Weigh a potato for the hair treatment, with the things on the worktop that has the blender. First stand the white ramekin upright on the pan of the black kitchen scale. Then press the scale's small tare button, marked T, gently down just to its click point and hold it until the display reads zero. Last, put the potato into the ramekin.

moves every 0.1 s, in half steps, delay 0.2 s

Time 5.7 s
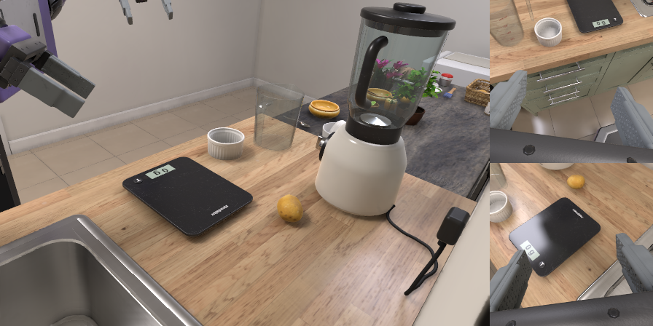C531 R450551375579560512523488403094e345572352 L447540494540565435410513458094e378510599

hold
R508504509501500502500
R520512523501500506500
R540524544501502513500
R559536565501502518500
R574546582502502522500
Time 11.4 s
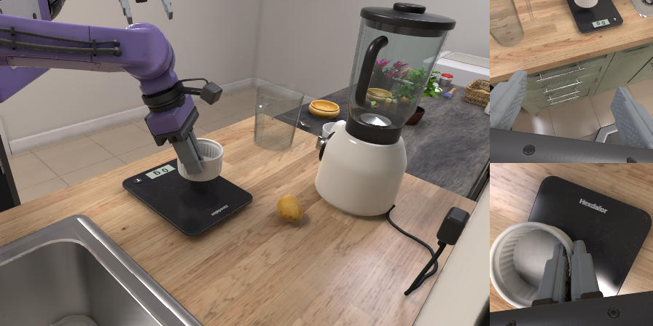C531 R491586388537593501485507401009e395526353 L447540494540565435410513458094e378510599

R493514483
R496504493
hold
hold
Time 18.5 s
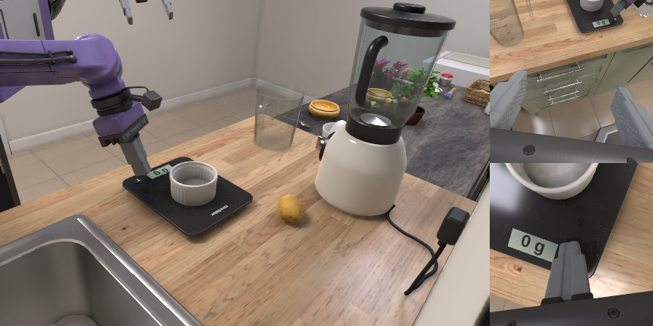C531 R464596396533594493480500402000e381535347 L447540494540565435410513458094e378510599

R594452454508540490500
R602464449510544489500
R606474451510546489500
R607480457511546487500
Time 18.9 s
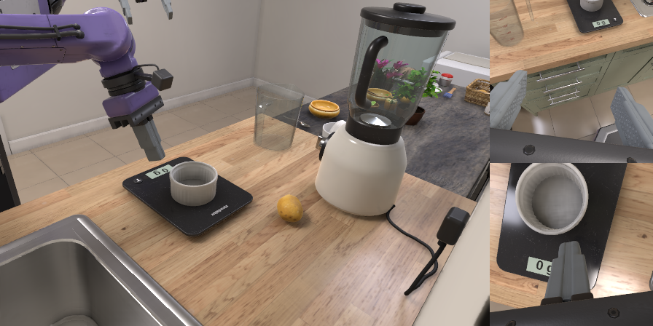C531 R474584391535593492466504406000e385529349 L447540494540565435410514458094e378510599

R609488464509546488500
R611494471511546487510
R613500479509548488500
R614506488511546487528
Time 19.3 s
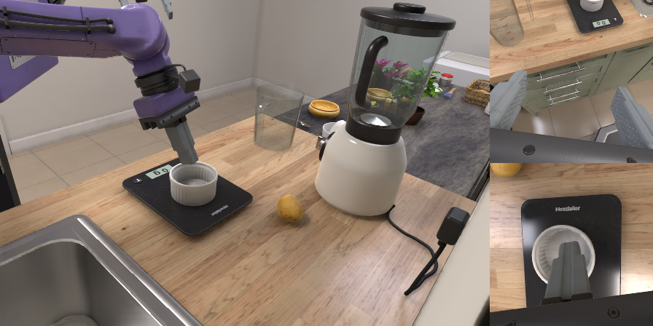C531 R490580383537592488444512418000e394523354 L447540494540565435410514458094e378510599

R615512497511546487500
R616518503511546487520
R615522509509546488500
R610524509509544488529
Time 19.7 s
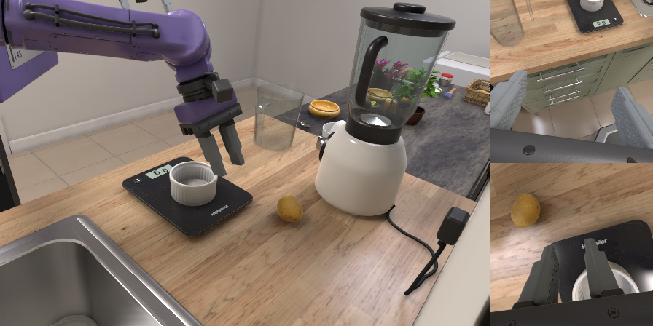C531 R508580381539591483426520435031e407521364 L447540494540565435410514458094e378510599

R592522510507538489500
R571516509507528491500
R543510505503518493500
hold
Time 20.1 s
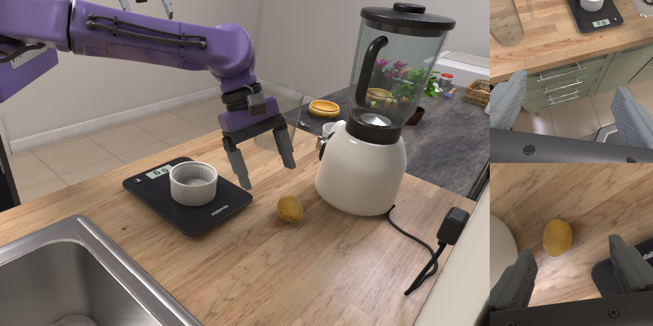C531 R525583382539589478414527456080e422525379 L447540494540565435410513458094e378510599

R509502499
hold
hold
hold
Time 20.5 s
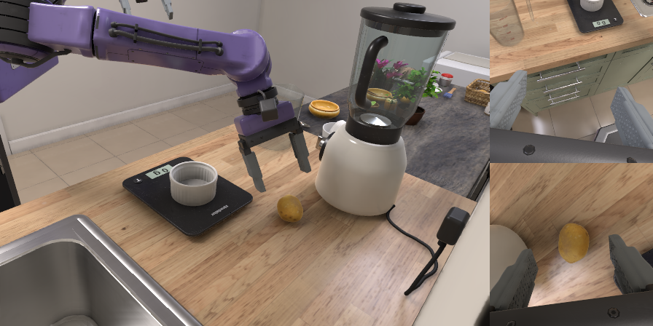C531 R531585382540589477412530463080e426528385 L447540494540565435410513458094e378510599

R505516501488502500500
R511530503478504499496
R517548501467508499500
R522556501462508499494
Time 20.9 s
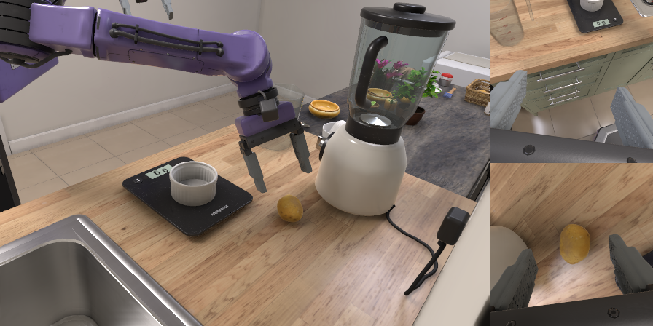C531 R531585382540589476412530463080e426529385 L447540494540565435410513458094e378510599

R522558501467508499500
R521556499476504498497
R518550499485502498500
R512544497
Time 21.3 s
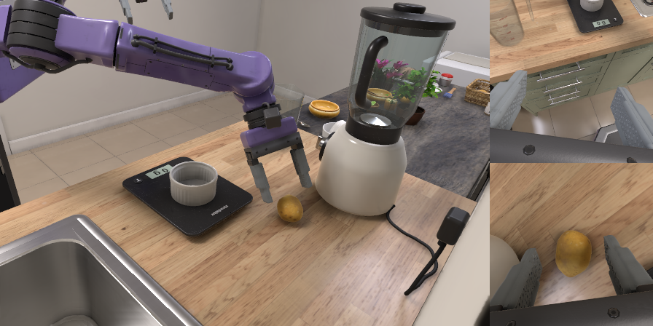C531 R534593382539582459411523462070e431534395 L447540494540565435410513458094e378510599

R508530498
hold
hold
R500502500500500500497
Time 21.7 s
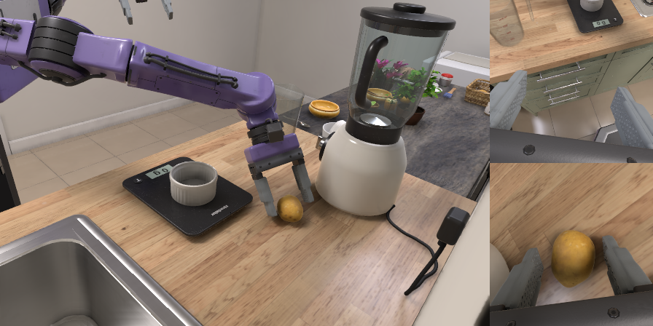C531 R536600382539579453410521461067e433541401 L447540494540565435410513458094e378510599

R500500500
R500500500500500500468
hold
hold
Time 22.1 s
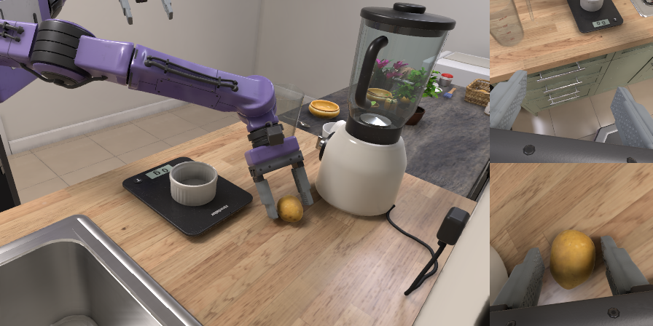C531 R537601382539579453410521461064e433542402 L447540494540565435410513458094e378510599

hold
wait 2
R494480501501500502500
R488456503503498505500
R475422505507496508500
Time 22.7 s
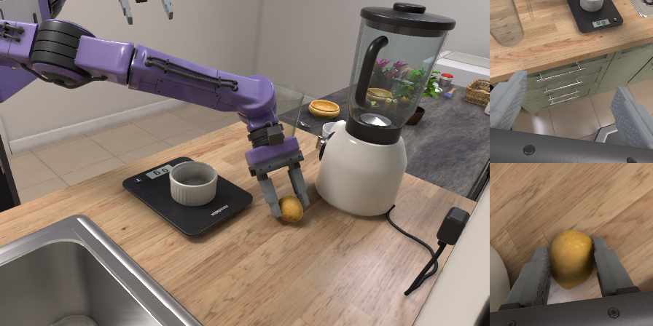C531 R537601382539579453410521461048e433542402 L447540494540565435410513458094e378510599

R458398508510492513500
R434396511517488520500
R410408514522484526500
R391436516528482532500
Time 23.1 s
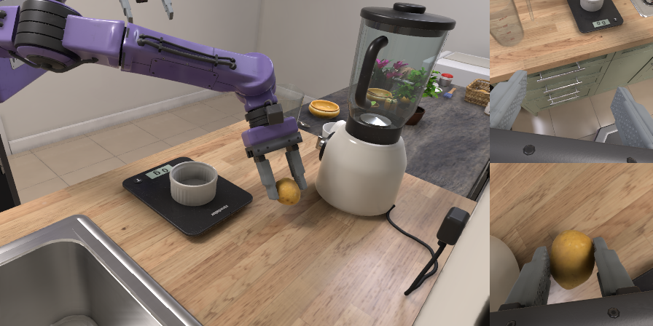C531 R534592383537581456410519460048e431533396 L447540494540565435410513458094e378510599

R381462519530480535500
R375482521531478537500
R373494522530478538500
R373504522529478537500
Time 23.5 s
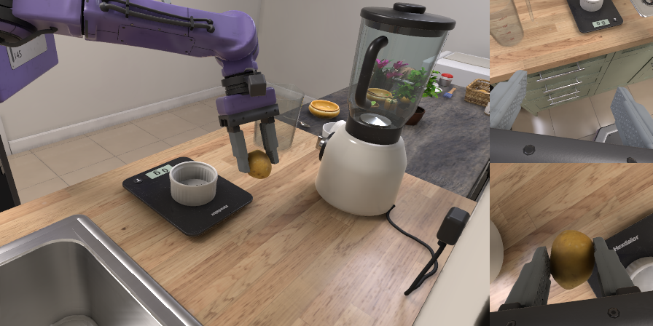C531 R517580385527592472413511453048e422521382 L447540494540565435410513458094e378510599

R377512520528480535500
R395518516524484528500
R420520510517488520500
R450516506
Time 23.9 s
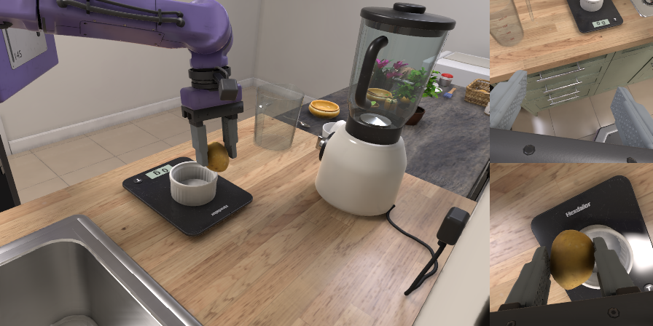C531 R498581388511599488417503444048e413518371 L447540494540565435410513458094e378510599

R474510504
hold
hold
R498500501
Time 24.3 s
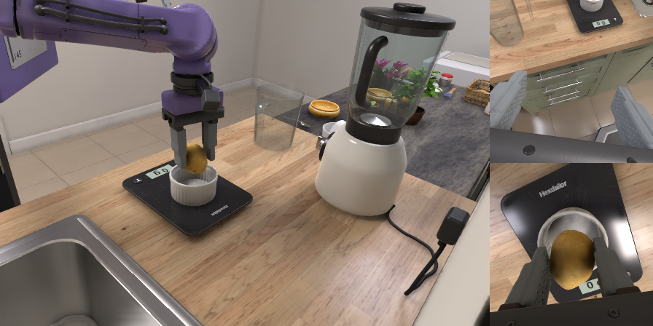C531 R490583389505600494420501441048e408519365 L447540494540565435410513458094e378510599

hold
R500502500
R499512503
R498524504
R498532504
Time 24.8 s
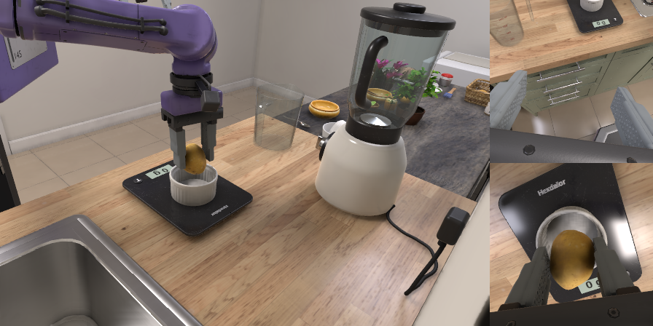C531 R489583389505600494420500441048e408519365 L447540494540565435410513458094e378510599

R499536503
R498536501
R498536501
R498534501
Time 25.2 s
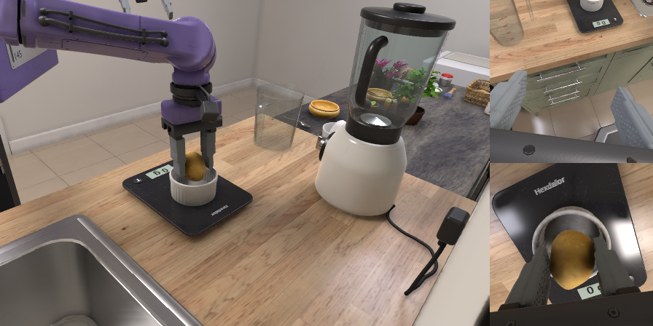C531 R489588390505600494420500441048e408521365 L447540494540565435410513458094e378510599

R500530500
R500522500
R500512500500500500510
hold
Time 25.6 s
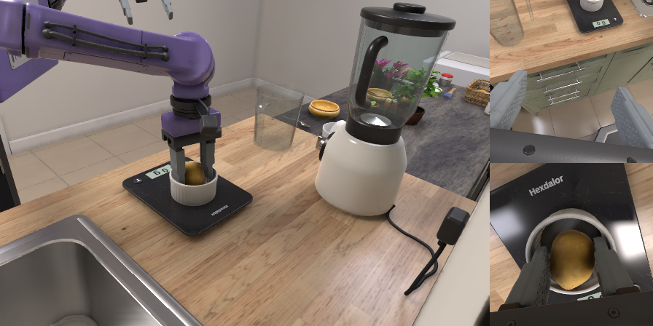C531 R489594390505600494420500441048e409523365 L447540494540565435410513458094e378510599

R500500500500500500495
hold
hold
R500500500
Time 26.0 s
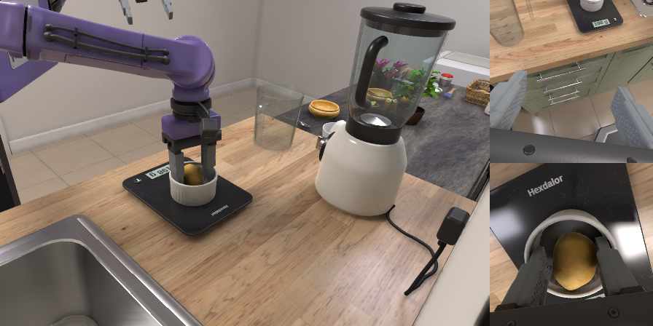C531 R489594390504600494420500441049e409523365 L447540494540565435410513458094e378510599

hold
hold
hold
hold
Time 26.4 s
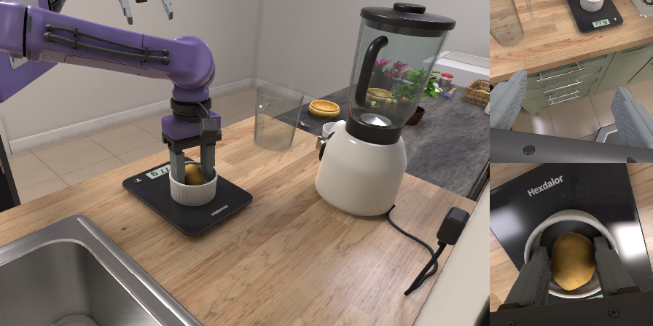C531 R489594390505600494420500441049e409523365 L447540494540565435410513458094e378510599

R500500500500500500497
hold
hold
hold
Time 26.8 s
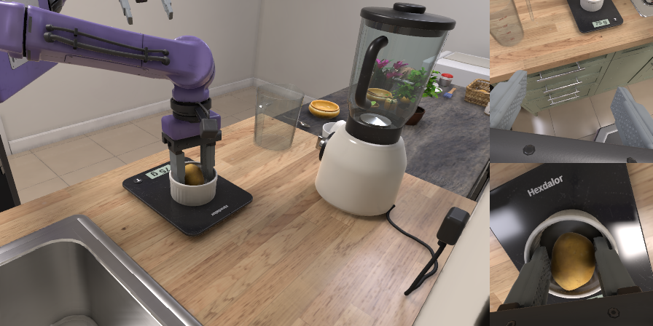C531 R489594390505600494420500441049e409523365 L447540494540565435410513458094e378510599

R500496500
R500488500
R500474500
R498460501
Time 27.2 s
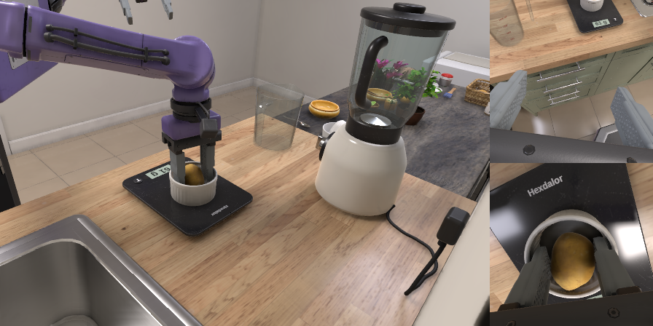C531 R489594390505600494420500441048e409523365 L447540494540565435410513458094e378510599

R498460501
R498472501
hold
hold
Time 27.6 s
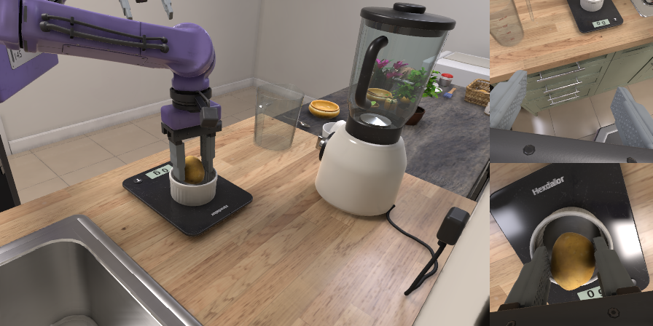C531 R489589390505600494420501441048e409522365 L447540494540565435410513458094e378510599

hold
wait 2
R501512502500500500497
R501524502
R503534501
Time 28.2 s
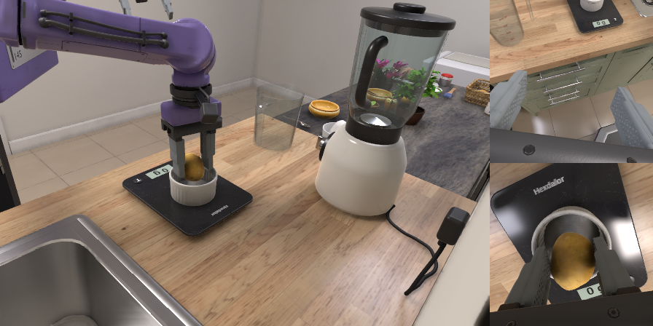C531 R489588390505600494420500441048e408521365 L447540494540565435410513458094e378510599

R502534499
R500524500
R500514500500500500503
R498504501
